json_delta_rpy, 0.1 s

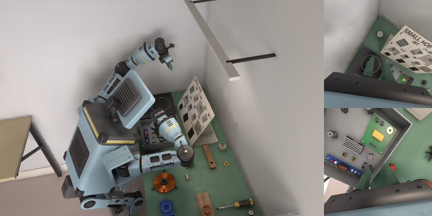R 389 -68 98, 1 0 -100, 44 -90 0, 40. L 663 270 352, 29 -1 -96, 0 -100 1, 22. Base. Camera -58 -1140 1454, 30 67 -68, 88 -47 -8

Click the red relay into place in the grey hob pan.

{"right": {"position": {"x": -4.7, "y": -14.2, "z": 0.0}, "rotation": {"roll": 0.0, "pitch": -0.1, "yaw": -6.4}}}
